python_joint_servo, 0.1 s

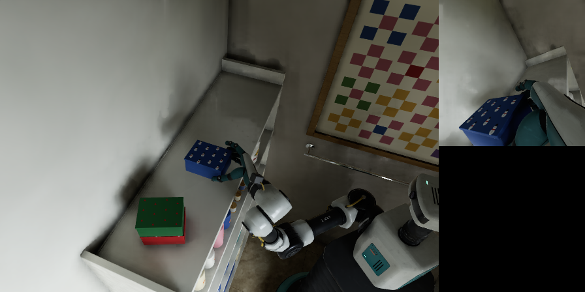R joints 87 -3 71 -81 -97 92, 505 -382 1535, 67 -66 -34, -65 -74 17, 96, tips 11 -8 123, 21 118 117, 4 94 125, -13 89 122, -28 93 108. Torso joints 380. Camera 738 143 2274, -26 -60 -75, -92 39 1
arm.servo_j([1.522, -0.050, 1.245, -1.420, -1.686, 1.610])
arm.gripper.move(0.096)
arm.move_thumb(0.011, -0.008, 0.123)
arm.move_index(0.021, 0.118, 0.117)
arm.move_middle(0.004, 0.094, 0.125)
arm.move_ring(-0.013, 0.089, 0.122)
arm.move_little(-0.028, 0.093, 0.108)
torso.move(0.380)

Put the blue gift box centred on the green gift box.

arm.servo_j([1.521, -0.051, 1.246, -1.421, -1.684, 1.611])
arm.gripper.move(0.084)
arm.move_thumb(0.010, 0.005, 0.125)
arm.move_middle(0.005, 0.086, 0.125)
arm.move_ring(-0.012, 0.077, 0.121)
